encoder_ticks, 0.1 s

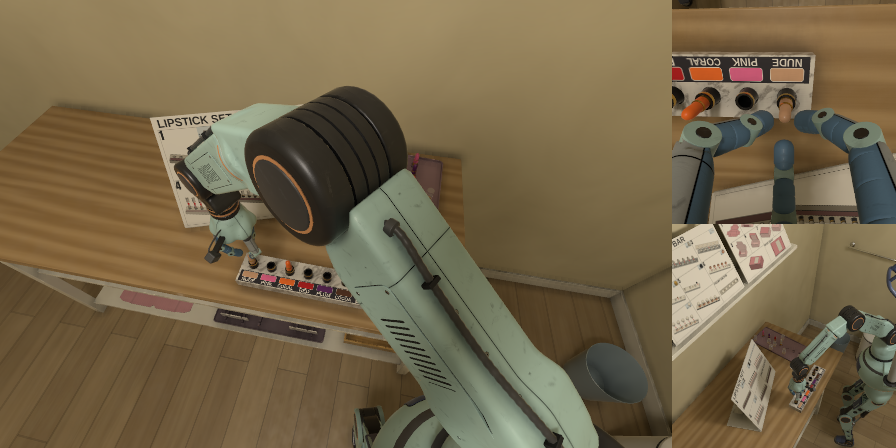R joints -43 47 81 -5 52 1, 410 399 107, -4 -4 -100, 70 71 -6, 20, tips 0 -18 147, 16 9 147, -15 9 146. Torso joints 305. Base. Head -3 56. Camera 41 207 746, 56 -3 -83, -5 -100 0
1554,2580,2970,1988,2634,2063,20,0,-18,147,16,9,147,-15,9,146,305,0,0,2048,2016,2685

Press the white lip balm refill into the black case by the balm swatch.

1567,2560,2985,1989,2638,2050,21,0,-18,146,16,9,146,-15,8,146,305,0,0,2048,2016,2685
